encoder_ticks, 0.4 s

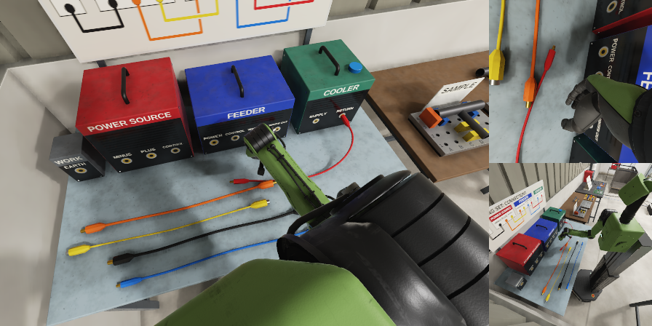R joints 3 19 98 -81 -41, 444 -361 108, -16 -67 -73, 78 36 -50, 30, tips 15 24 124, 24 70 125, 6 70 125, -10 41 66. Torso joints 909. Base. Head -33 58. Camera 108 -38 800, 44 -29 -85, -55 -84 0
2087,2267,3163,1127,1584,30,15,24,124,24,70,125,6,70,125,-10,41,66,909,0,0,2048,1672,2708

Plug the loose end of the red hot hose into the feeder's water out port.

2053,2267,3187,1193,1781,31,15,24,125,24,70,125,6,70,125,-10,41,67,909,0,0,2048,1672,2708
